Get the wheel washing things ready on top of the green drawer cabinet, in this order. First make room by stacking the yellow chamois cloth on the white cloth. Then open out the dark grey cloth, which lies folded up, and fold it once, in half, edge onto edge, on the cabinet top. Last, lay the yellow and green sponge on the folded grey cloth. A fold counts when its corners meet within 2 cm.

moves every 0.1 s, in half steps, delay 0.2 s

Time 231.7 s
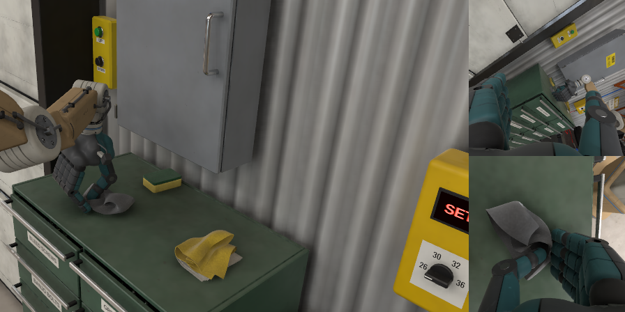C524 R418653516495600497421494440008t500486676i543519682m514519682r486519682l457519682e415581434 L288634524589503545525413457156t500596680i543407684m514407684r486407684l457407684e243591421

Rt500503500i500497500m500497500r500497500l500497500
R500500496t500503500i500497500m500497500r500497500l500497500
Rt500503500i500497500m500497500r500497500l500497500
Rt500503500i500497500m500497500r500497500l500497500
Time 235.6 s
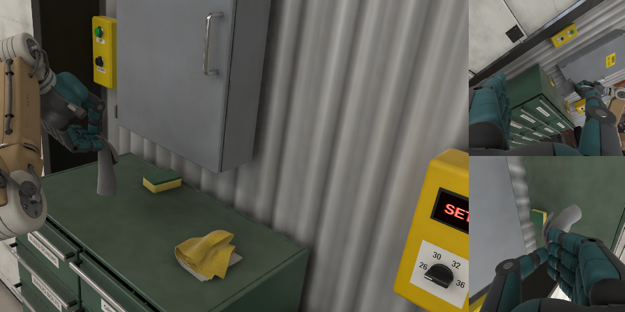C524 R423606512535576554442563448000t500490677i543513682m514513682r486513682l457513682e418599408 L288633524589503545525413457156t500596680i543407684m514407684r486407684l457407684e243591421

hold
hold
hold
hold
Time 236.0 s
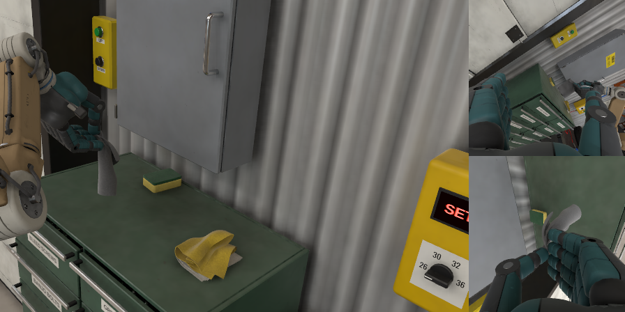C524 R423606512535576554442563448000t500490677i543513682m514513682r486513682l457513682e418599408 L288634523589503545525413457156t500596680i543407684m514407684r486407684l457407684e243591421

hold
hold
hold
hold
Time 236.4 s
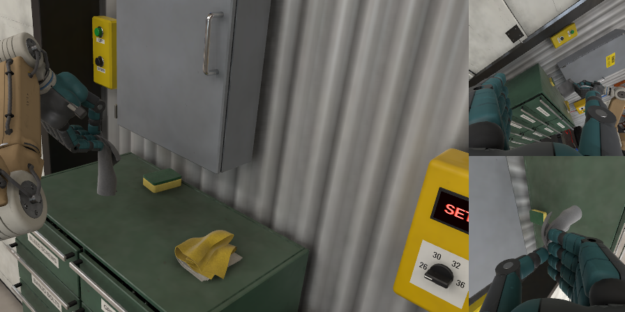C524 R423606512535576554442563448000t500490677i543513682m514513682r486513682l457513682e418599408 L288633523589503545525413457156t500596680i543407684m514407684r486407684l457407684e243591421

hold
hold
hold
hold
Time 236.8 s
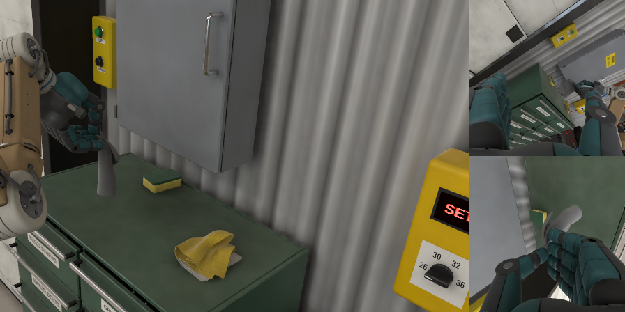C524 R423606512535576554442563448000t500490677i543513682m514513682r486513682l457513682e418599408 L288633523589503545525413457156t500596680i543407684m514407684r486407684l457407684e243591421

hold
hold
hold
hold
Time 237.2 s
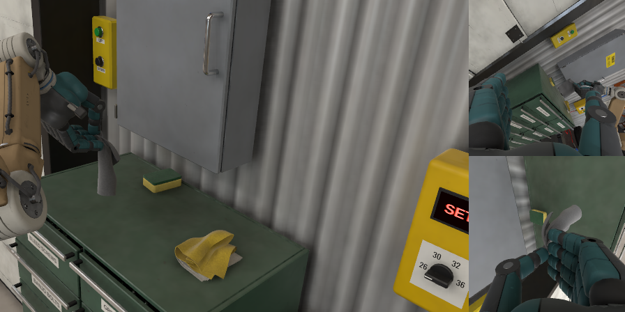C524 R423606512535576554442563448000t500490677i543513682m514513682r486513682l457513682e418599408 L288633523589503545525413457156t500596680i543407684m514407684r486407684l457407684e243591421

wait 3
R526506506498500498500
R554516516496500496500
R564518520494498498500
R562518518494498498500
R560518516494500496500
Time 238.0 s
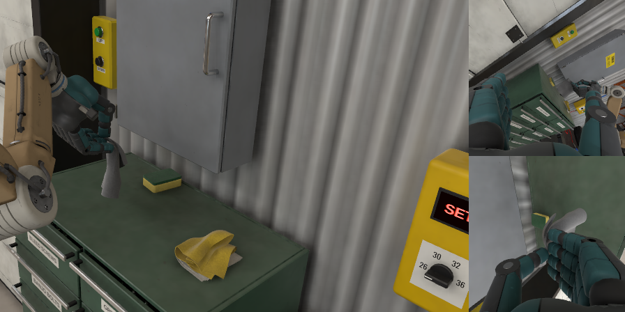C524 R432609515536577552443562446000t500490677i543513682m514513682r486513682l457513682e425595408 L287634523589503545525413457156t500596680i543407684m514407684r486407684l457407684e243591421

R554520514494500496500
R538524508
R522532498498500496500
R508536488
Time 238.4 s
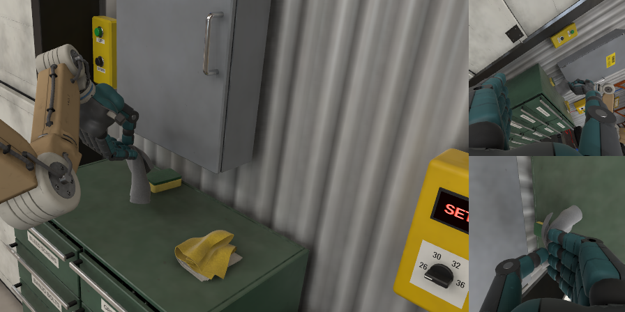C524 R443614519538579548445561443000t500490677i543513682m514513682r486513682l457513682e430592410 L288633523589503545525413457156t500596680i543407684m514407684r486407684l457407684e243591421

R496532482
R484524474502500496500
R474514468504500496500
R466512464504500496500
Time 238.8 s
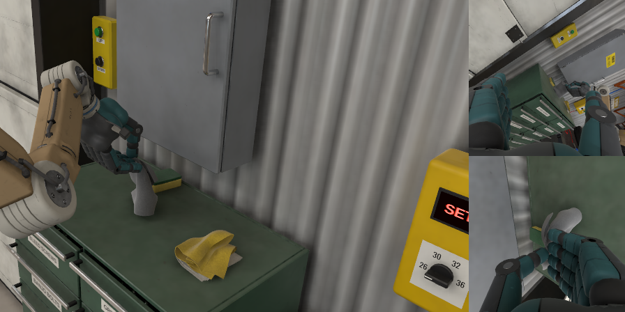C524 R444622516539579548446562443000t500490677i543513682m514513682r486513682l457513682e430594406 L288633523589503545525413457156t500596680i543407684m514407684r486407684l457407684e243591421

R466512464504502496500
R468518466504502496500
R470520468504500498500
R472522466504500498500
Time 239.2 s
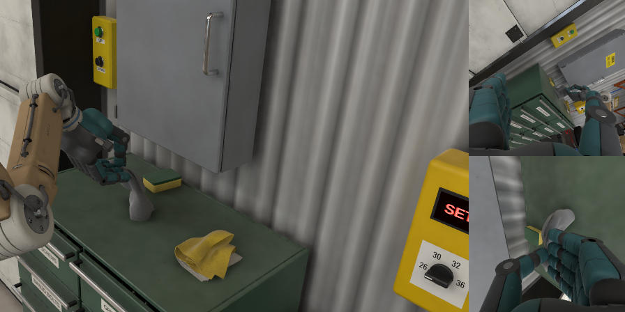C524 R438626509542576550447565445000t500490677i543513682m514513682r486513682l457513682e423600399 L288633523589503545525413457156t500596680i543407684m514407684r486407684l457407684e243591421

R472522468504500496500
R470524468504500496500
R470524470502500496500
R472526472502500498500
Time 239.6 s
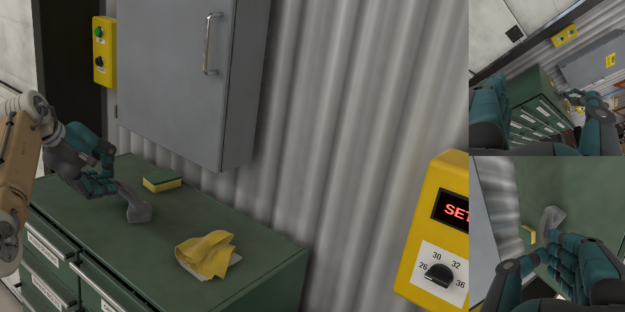C524 R432631503543573552449568447000t500490677i543513682m514513682r486513682l457513682e415606390 L288633523589503545525413457156t500596680i543407684m514407684r486407684l457407684e243591421

R474530474504500498500
R474532472
R474530472502500498500
R476528472
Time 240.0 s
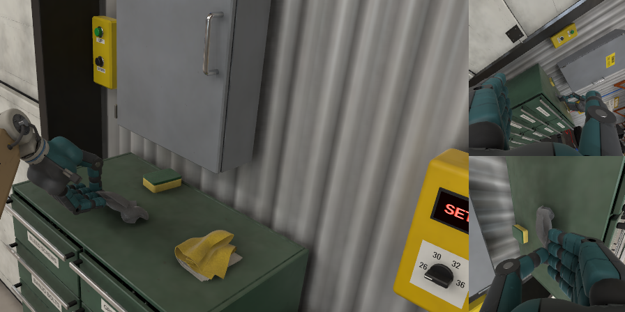C524 R425639496545571554450570449000t500490677i543513682m514513682r486513682l457513682e402611380 L288633523589503545525413457156t500596680i543407684m514407684r486407684l457407684e243591422

R476530472
R476528472
R476526474
R486516482
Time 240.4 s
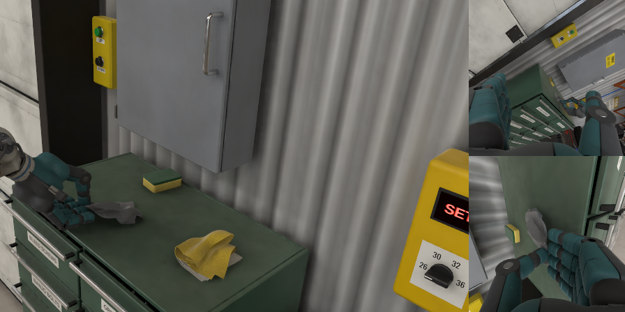C524 R420646491545571554451571449000t500490677i543513682m514513682r486513682l457513682e392613372 L287633523589503545525413457156t500596680i543407684m514407684r486407684l457407684e243591422

hold
hold
hold
hold
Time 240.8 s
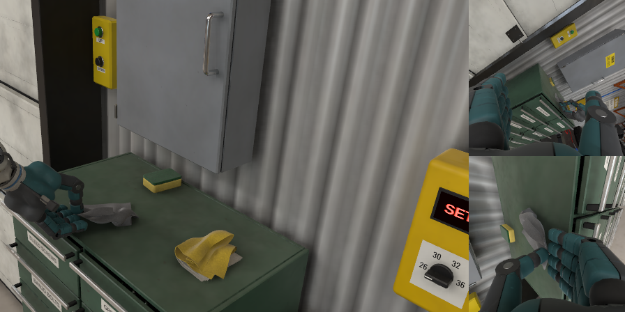C524 R418648489545571554451571449000t500490677i543513682m514513682r486513682l457513682e389613370 L287633523589503545525413457156t500596680i543407684m514407684r486407684l457407684e243591422

hold
R502498498
hold
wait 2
R498498508492500508500
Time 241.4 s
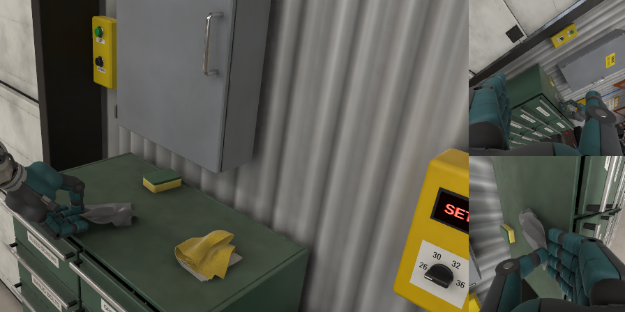C524 R418648489545571554451571449000t500490677i543513682m514513682r486513682l457513682e390613370 L287633523589503545525413457156t500596680i543407684m514407684r486407684l457407684e243591422

R498498518482500516500
R498494524476500520500
R500494524476500520500
R498494524476500520500
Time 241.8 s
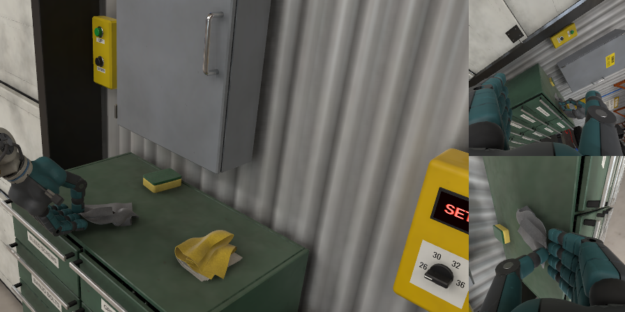C524 R418649491540578548446562444000t500490677i543513682m514513682r486513682l457513682e394612376 L287633523589503546525413457156t500596680i543407684m514407684r486407684l457407684e243591422

R498494520476500520500
R498492510486500514500
L500494494
hold
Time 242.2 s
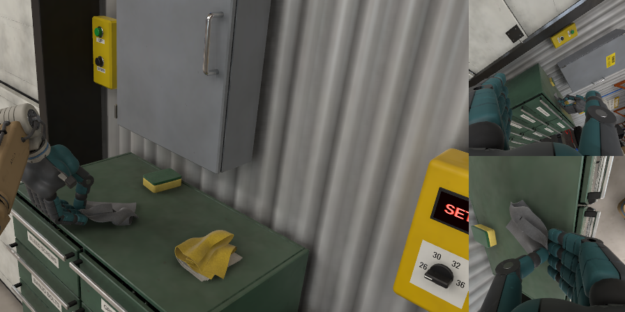C524 R417648496528590533438544435000t500490677i543513682m514513682r486513682l457513682e406608392 L288634524589503545525413457156t500596680i543407684m514407684r486407684l457407684e243591421

hold
hold
R500498500
R502496500t500504498
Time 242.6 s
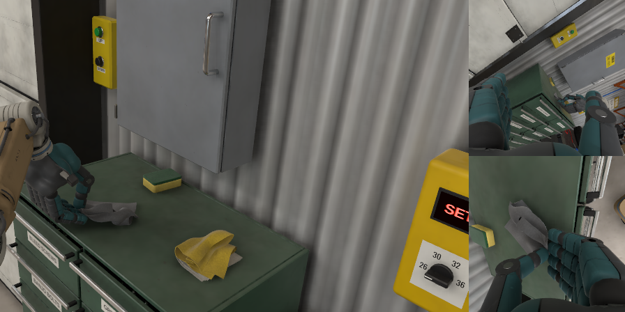C524 R417648496527590533438543434000t500490677i543513682m514513682r486513682l457513682e407608393 L287634523589503545525413457156t500596680i543407684m514407684r486407684l457407684e243591421

R502494500t500498501i500500501m500500501r500500501l500500501
R502492500t500489503i500506501m500506501r500506501l500506501
R502490500t500484504i500510501m500510501r500510501l500510501
R504490500t500487504i500507501m500507501r500507501l500507501
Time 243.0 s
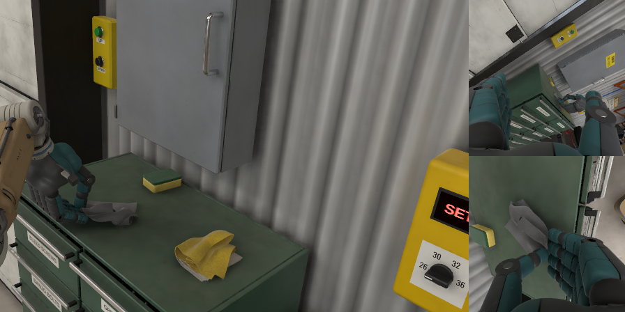C524 R417648497527590533438543434000t500488677i543514683m514514683r486514683l457514683e408607394 L288634523589503545525413457156t500596680i543407684m514407684r486407684l457407684e243591422

R504490502t500486502i500509500m500509500r500509500l500509500
R498486496t500494501i500503500m500503500r500503500l500503500
R488474484t500491500i500508500m500508500r500508500l500508500
R482468478t500496500i500503500m500503500r500503500l500503500
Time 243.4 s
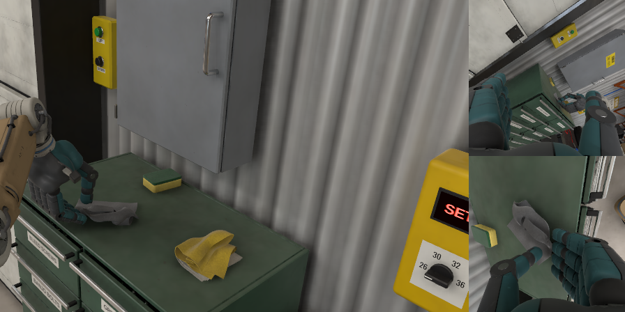C524 R418646497527590533438543434022t500475681i543523683m514523683r486523683l457523683e409607395 L288634523589503545525413457156t500596680i543407684m514407684r486407684l457407684e243591421

R484468480t500492500i500508500m500508500r500508500l500508500
R490472486498508502500t500490500i500509500m500509500r500509500l500509500
R498478494498522508500
R506484502500530510500
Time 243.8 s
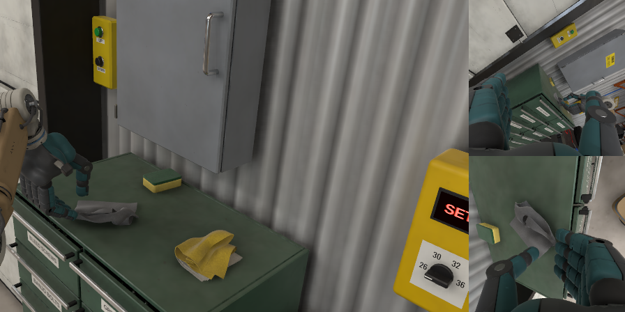C524 R415640493527590533437543435035t500469681i543529684m514529684r486529684l457529684e407608393 L287633523589503545525413457156t500596680i543407684m514407684r486407684l457407684e243591421

R510488506500532510500
R512488506500532512500i500501500m500501500r500501500l500501500
R512488504500532512500
R512488504500532510500
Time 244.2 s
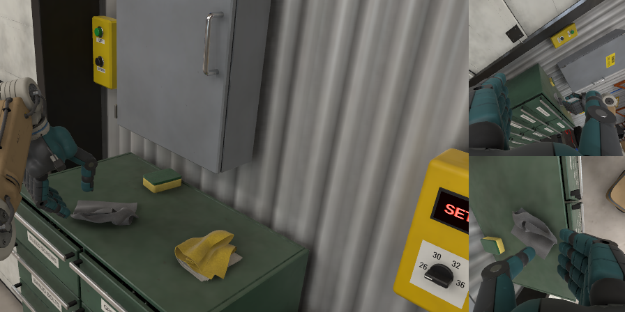C524 R416637494527593526420536453049t500462681i543536684m514536684r486536684l457536684e411605400 L288634524589503545525413457156t500596680i543407684m514407684r486407684l457407684e243591422

R512488504500532510500
R512488504500532512500
R512488504500532512500
R512488504500532510500
